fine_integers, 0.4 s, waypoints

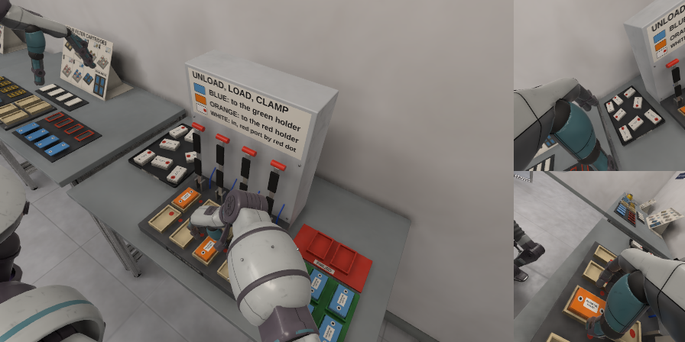R 527 -236 65, 0 -1 -100, 1 100 -1, 62, tips 21 17 153, 30 99 155, 6 100 154. L 556 270 441, 0 0 -100, -100 0 0, 119, tips 21 14 152, 30 -130 154, 6 -130 154. Base. Camera 224 -557 795, 62 35 -70, 54 -84 6
52702,-23619,6538,-200,-31407,106,6235,2110,1676,15286,3035,9915,15483,585,9988,15404,55616,27017,44121,-22212,22212,13,11900,2138,1354,15193,2993,-12962,15359,581,-13013,15448,0,0,0

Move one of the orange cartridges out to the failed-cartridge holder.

52702,-23470,5127,-200,-31438,27,6259,2115,1817,15337,2984,9822,15483,587,9982,15405,55589,27076,44124,-22214,22215,1,11900,2136,1351,15194,2994,-12958,15361,581,-13009,15449,-5,-3,2
